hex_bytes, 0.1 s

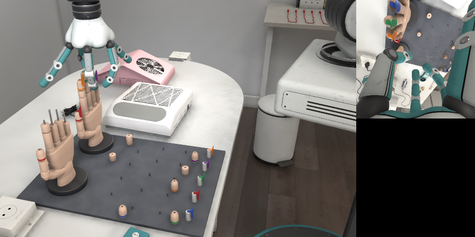R -196 348 789, 0 100 -1, 62 0 -78, 32, tips 0 -25 147, 113 -37 129, 14 19 147, -14 19 146, -110 -35 132. Camera 598, 0 50 87, 100 1 0

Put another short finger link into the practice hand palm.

8477ED8E08057F0876CB3800800800800800800800800800800800800800800800
